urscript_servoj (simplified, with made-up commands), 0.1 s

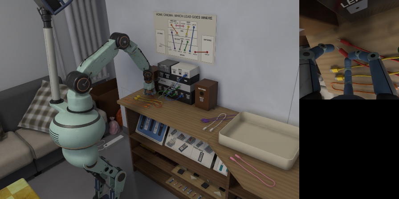R joints 3 49 92 46 23 90, 588 32 29, 27 26 -93, -66 -65 -38, 28, tips 0 -49 142, 7 2 136, -9 1 138. Torso joints 277. Base. Camera -704 -1300 923, 62 64 -45, 69 -72 -7
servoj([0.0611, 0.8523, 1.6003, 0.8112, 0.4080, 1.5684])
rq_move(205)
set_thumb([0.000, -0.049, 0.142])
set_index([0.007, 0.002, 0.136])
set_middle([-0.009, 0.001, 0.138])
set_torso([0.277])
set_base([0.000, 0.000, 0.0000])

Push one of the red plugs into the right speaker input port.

servoj([0.0614, 0.8073, 1.6443, 0.8062, 0.4106, 1.5735])
rq_move(232)
set_index([-0.002, 0.001, 0.130])
set_middle([-0.001, 0.000, 0.134])
